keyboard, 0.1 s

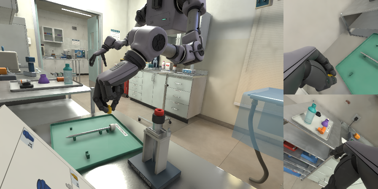R -345 87 1181, 0 100 0, -82 0 -57, 96, tips 15 -12 123, 26 105 124, 5 106 125, -16 106 122, -40 102 103. L -85 146 392, -4 100 0, 90 3 43, 3, tips 15 -38 124, 21 -53 125, 5 -58 125, -12 -43 56, -28 -40 51. Base. Camera 327, 2 26 97, 100 -7 0

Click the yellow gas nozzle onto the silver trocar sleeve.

L> d24 r8 s16 q2 x3
